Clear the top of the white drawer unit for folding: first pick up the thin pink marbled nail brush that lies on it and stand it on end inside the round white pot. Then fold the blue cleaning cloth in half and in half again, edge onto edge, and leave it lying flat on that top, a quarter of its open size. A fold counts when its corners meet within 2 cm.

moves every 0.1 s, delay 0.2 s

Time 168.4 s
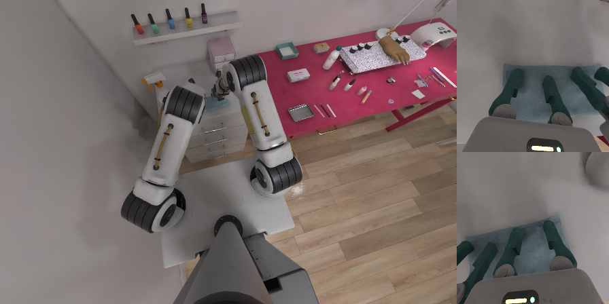C570 R484678406479581555593499536034e513576329 L461678395492581558599500513034e474582308

R500500499
hold
hold
hold
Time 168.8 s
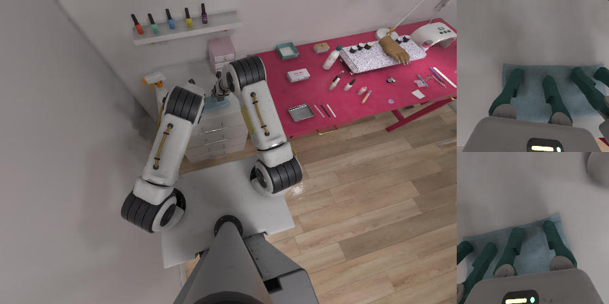C570 R484679406479581555593499536034e513577330 L461678395492581558599500513034e473582308

R499499500 L499500499
R499499501 L499500500
R499499502 L498499501
R499499502 L498499502
R499498502 L498499502
R499498502 L498499501
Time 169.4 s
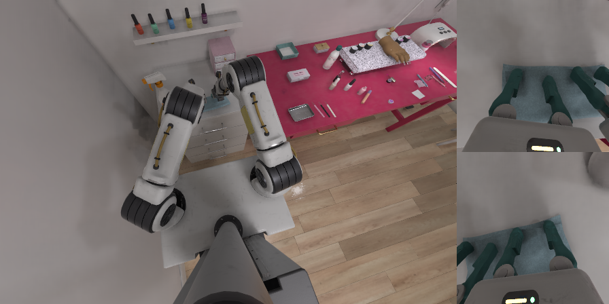C570 R483679407479581555593499536034e513578330 L461679396492581558599500513034e473583309

R500498502 L498499501
R500499501 L499499501
hold
hold
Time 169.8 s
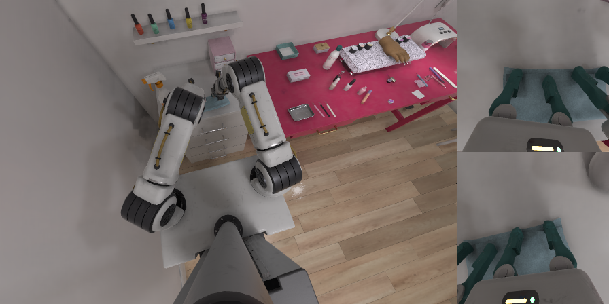C570 R483679408479581555593499536034e513578330 L460679397492581558599500513034e473584309

hold
R500499497 L500499497
R501498495 L501499495
R501498495 L501498494
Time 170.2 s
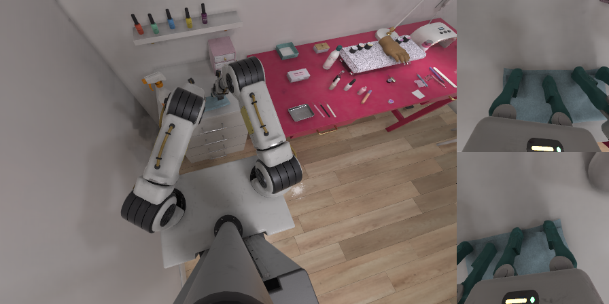C570 R483679409479581555593499536034e513578330 L460679397492581558599500513034e474584309

R501498496
R500500497 L500499497
L500501498
R500500499
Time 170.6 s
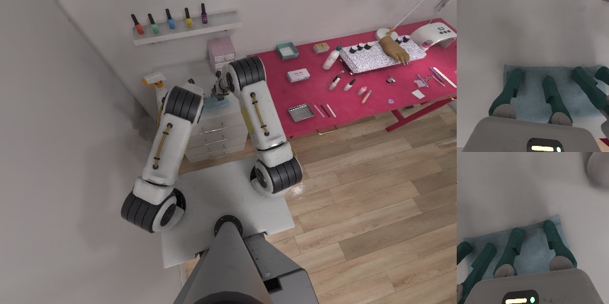C570 R483678407479581555593499536034e513577330 L460678396492581558599500513034e473582309

R500500499 L499500499
L499500499
R500500499
hold
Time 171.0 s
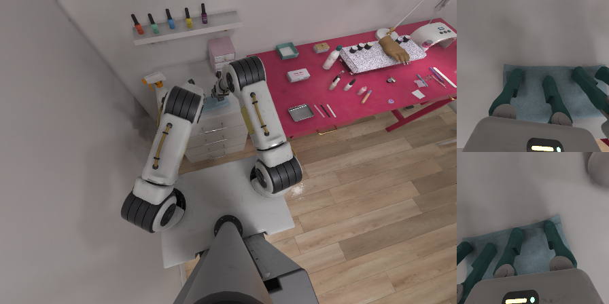C570 R484679407479581555593499536034e513577330 L461679395492581558599500513034e473582309

R499499500
L499499500
R499499501
R499499502 L499500501
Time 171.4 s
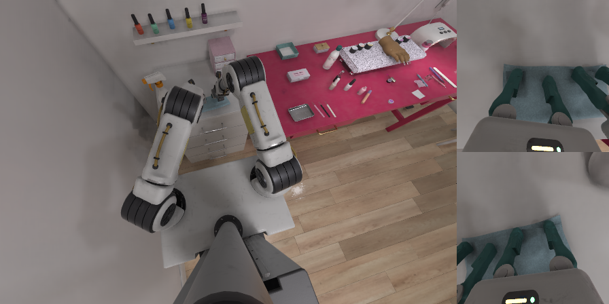C570 R483679407479581555593499536034e513578330 L460679395492581558599500513034e473583309

R499499502 L499500501
R499499502 L499499502
R500499502 L499498502
R500499501
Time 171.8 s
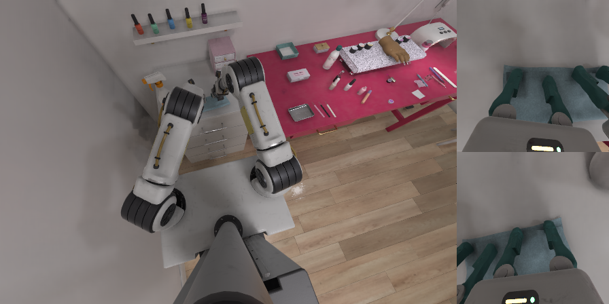C570 R483679408479581555593499536034e513578330 L460679396492581558599500513034e473584309

hold
hold
R500496499 L500497499
R500494499 L500495499
R499493499 L499492499
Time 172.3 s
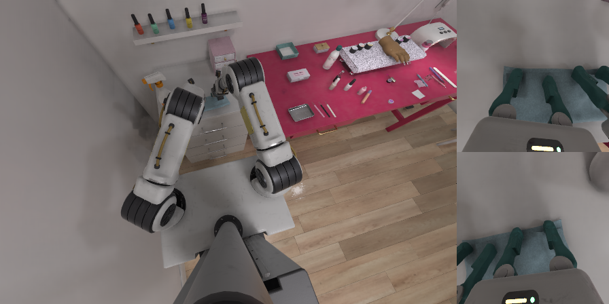C570 R483679409479581555593499536034e513579330 L460679397492581558599500513034e473584309

R499493499 L499491499
R500493499 L499490499
R500493499 L498490497500500500503
R499494497499500500500 L495489493500501500500
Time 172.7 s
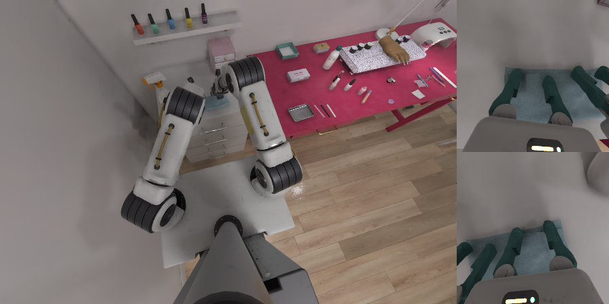C570 R483677409479581555593499536034e513577330 L460677397492581558599500513034e474583309

R498494495497500499500 L493489488500503500508
R497494492495500498500 L488488483500506500500
R496494491494500497500 L486487478500508500507
R496496489492500497500 L484486475500509500500
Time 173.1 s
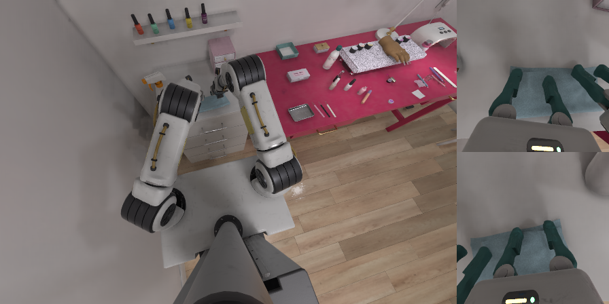C570 R482675408480582553593500536034e512576329 L458673395493581558599500512040e470577307

R495497489492500497500 L484486473500509500505
R496499489492500497500 L484486472500509500500
R495499490492500497500 L483486472500509499505
R496499491493500497500 L483487472500509499500
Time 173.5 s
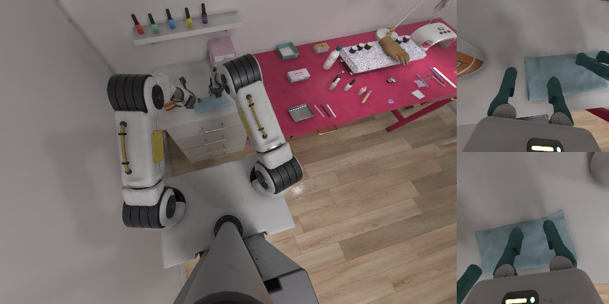C569 R477675406483588544593500537034e506575328 L449669387499581559600501501052e447567305

R495499491493500497500 L483487471500509499505
R495500491493500498500 L483488470499509500500
R495500491493500498500 L482488471499509500504
R496501491494500498500 L482489471500508500500
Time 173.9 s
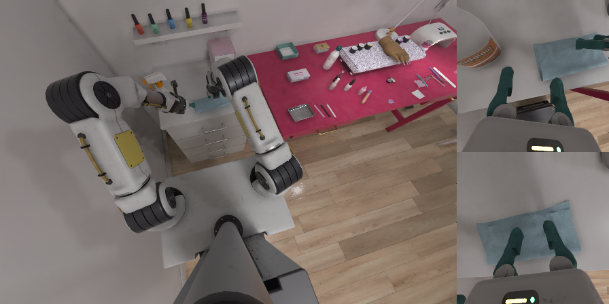C569 R475675402487593535593499537034e503576327 L442663375506581559599500489062e430561295

R496501490494499497500 L483490472500508499503
R495501491494500498500 L485492473500507499500
R495501492495500498500 L486493475500507499503
R496501494496500499500 L488493478500506500500
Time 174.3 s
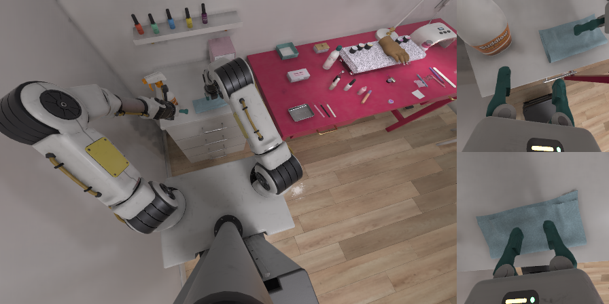C569 R473676399490596527593499537034e501577327 L435659363513581557597501477069e419557284

R497501494496500499500 L489494481499505500500
L493496488
hold
hold
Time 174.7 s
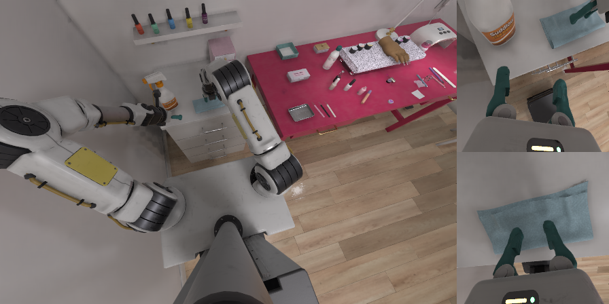C569 R471676396492598520593500537034e500579327 L430656355517581556595501469072e414555274

hold
hold
hold
L502499499
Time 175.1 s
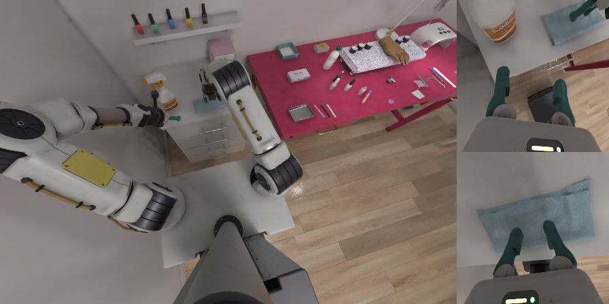C569 R471676396492598520593500537034e500579327 L429656353518581555595500469072e413555273

hold
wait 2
R501502499
R501506498
R501508498
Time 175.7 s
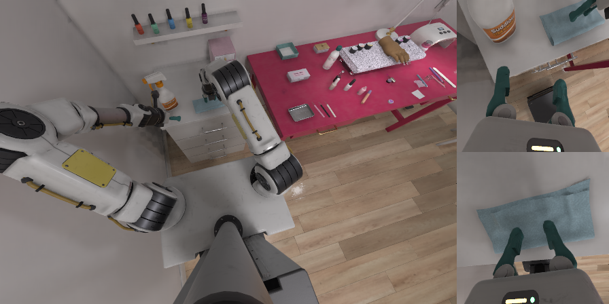C569 R471676396492598520593500537034e500579327 L430656353518581555595500469072e413555273

R501508499
R502508499
R502507499
R501506498
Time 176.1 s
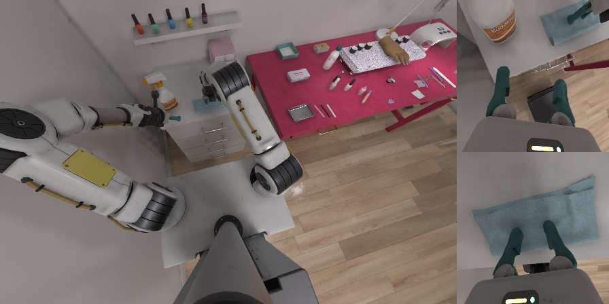C569 R471679396492598520593500537034e500581327 L430656353518581555595500469072e413555273

R500504499
R500504499
hold
R501505499
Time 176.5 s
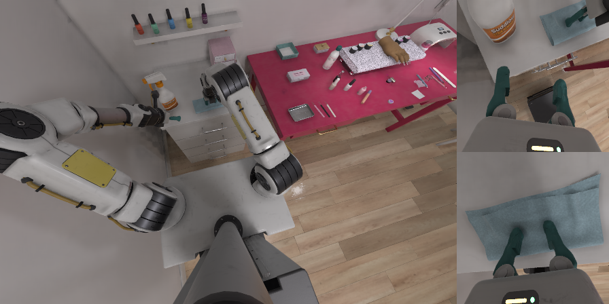C569 R471682396492598520593500537034e500582328 L430656353518581555595500469072e413555273

hold
hold
R501505499499500499494
R501504499
hold
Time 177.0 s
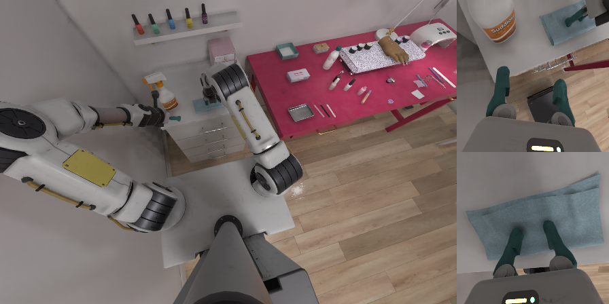C569 R473682397492598520593500537034e501582329 L431656355519581555595500468072e414555275

R501504499500500500500
hold
hold
hold
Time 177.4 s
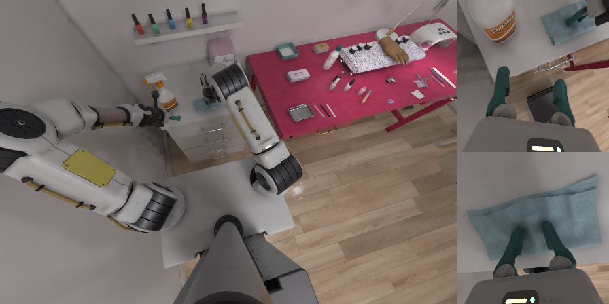C569 R471682396492598519593500537028e499583329 L430656354518581555595500469072e413555274

hold
R502504498500500500492
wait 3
R501503499
Re496504499
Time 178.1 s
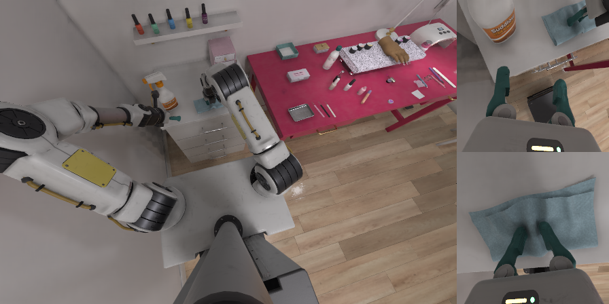C569 R472682396492598520593500537020e500582329 L430656354518581555595500469072e413555274

R501503499500500500494
hold
R501503499
hold
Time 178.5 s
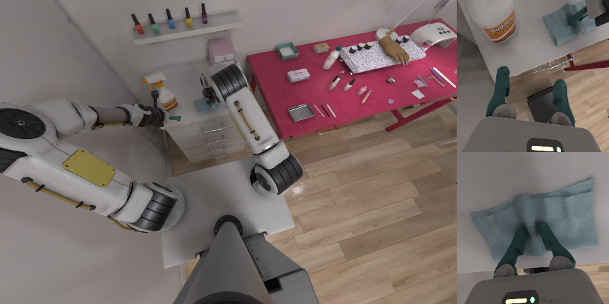C569 R473681397493598520594500535014e499582329 L431655356519581555594500467072e412554276

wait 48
R501503499500500500494
hold
hold
R501503499499500500497
hold
hold
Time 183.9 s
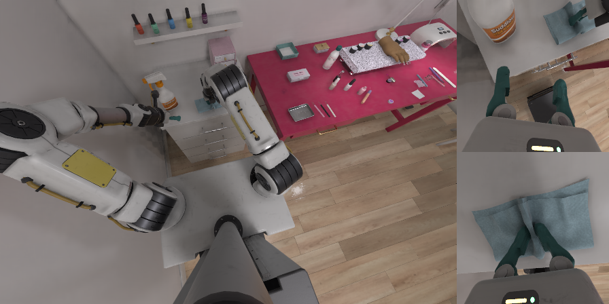C569 R473681397493598520594500535007e499582329 L431655356519581555594500467072e412554276

hold
hold
hold
hold
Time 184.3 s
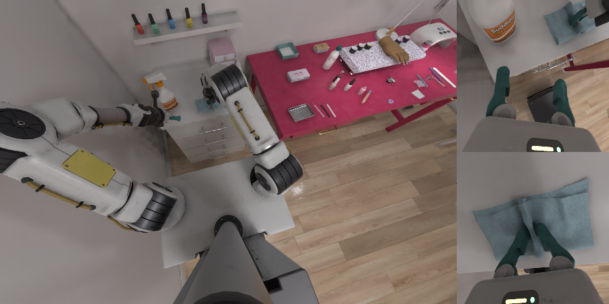C569 R473681397493598519594500535008e499582329 L431655356519581555594500467072e412554276

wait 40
R501502499500500499497
hold
hold
R501502499500499500507
R501502499
hold
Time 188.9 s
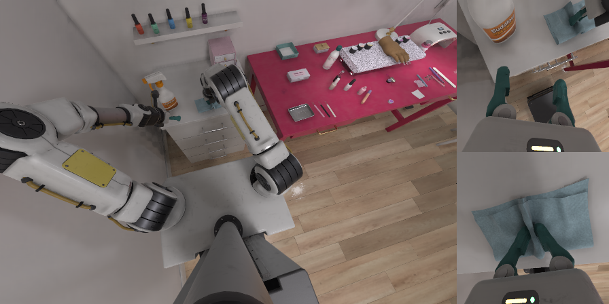C569 R473682397493598519594499535004e499582328 L431655356519581555594500467072e412554276

hold
R501502499500500500497
hold
hold
R501502499500500500506
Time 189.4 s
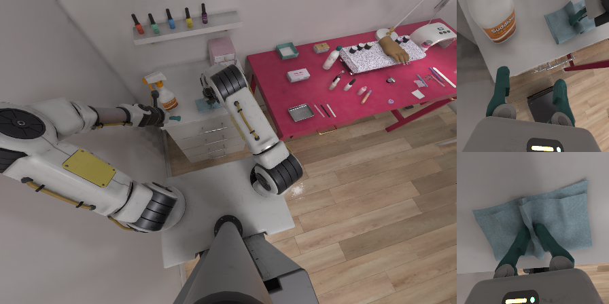C569 R473682397493598519593500536005e499582329 L431655356519581555594500467072e412554276

R501502499500500500508
R501502499500500500514
R501502499500500500495
hold
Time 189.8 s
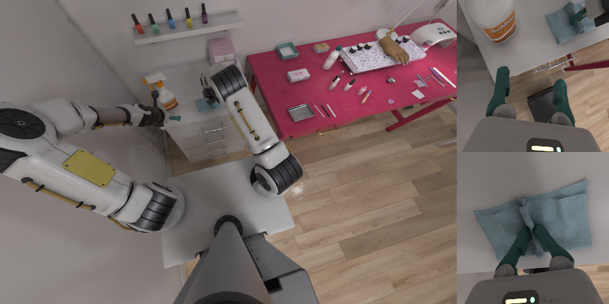C569 R473682397493598520593500536004e499582328 L431655356519581555594500467072e412554276

hold
hold
hold
hold
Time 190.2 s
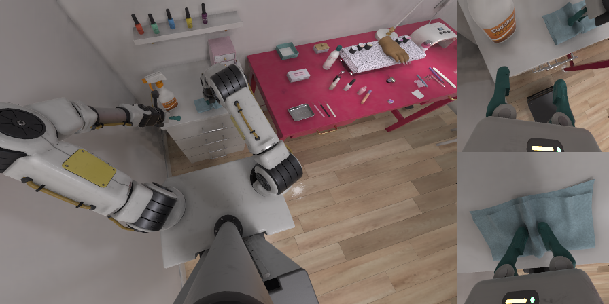C569 R473681397493598520594500535015e499582329 L431655356519581555594500466072e412554276

hold
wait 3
R501498499
R501494499
R501490499
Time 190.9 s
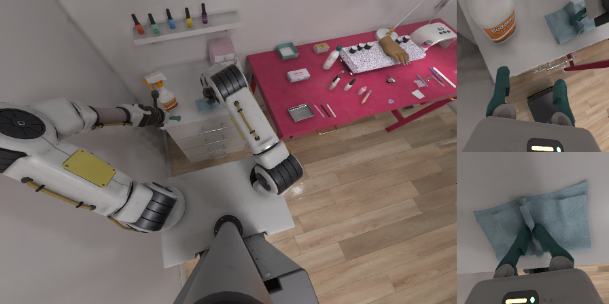C569 R473682397493598520593500535003e499582328 L431655356519581555594500467072e412554276

R500487498
R499485498
R499485499
R499484499
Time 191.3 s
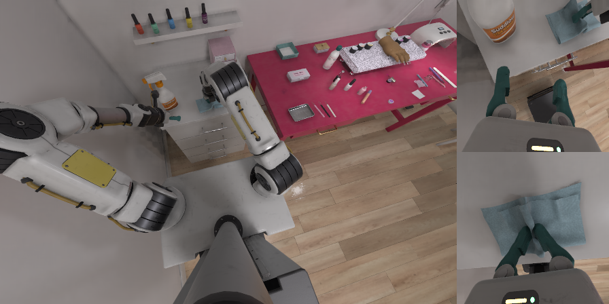C569 R473678396493598520593500536003e499580327 L431655355519581555594500467072e412554275

R498484499
R497483498
R496482498
R495482497
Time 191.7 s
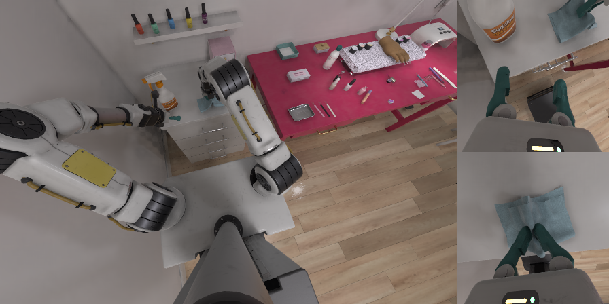C569 R472671396493598520593500536003e500576325 L431655356519581555594500466072e412554275

R495483497
R494485496
R493486496
R492487496
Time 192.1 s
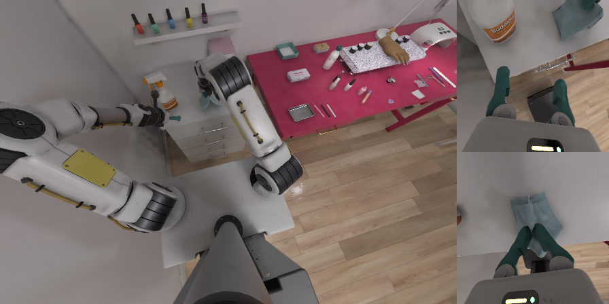C569 R470665395493598520594500535003e500573323 L431655356519581555594500466072e412554276

R492488497
R492491496
R491493496
R491494496
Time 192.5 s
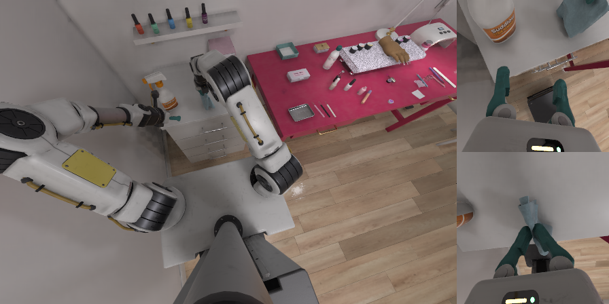C569 R467660394493598520593499536003e499571321 L431655356519581555594500467072e412554276

R492495497
R495497498
hold
hold
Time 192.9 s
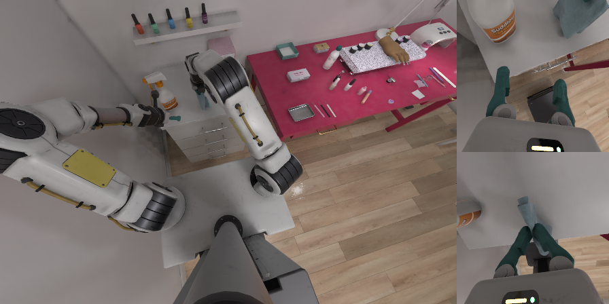C569 R463658393493598520593499536003e498570320 L431655356519581555594500467072e412554276

hold
hold
hold
R502499500
